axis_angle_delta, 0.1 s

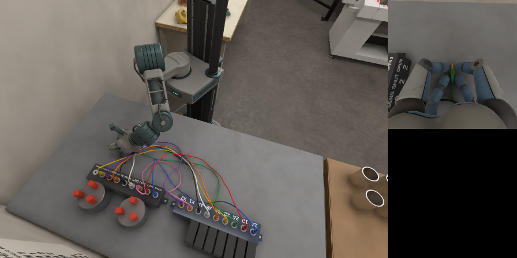R 574 134 27, 27 -61 -74, -86 18 -47, 25, tips 0 -22 157, 22 0 158, 0 22 157, -23 0 157. Base. Camera 672 662 806, -42 -36 -83, -67 74 2

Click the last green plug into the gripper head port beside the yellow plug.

position: 0.0 0.0 0.0; gripper: 1.6; thumb: 0.0 0.5 0.0; index: -0.5 0.0 0.0; middle: 0.0 -0.5 0.0; ring: 0.4 0.0 0.0
base: 0.0 0.0 0.0
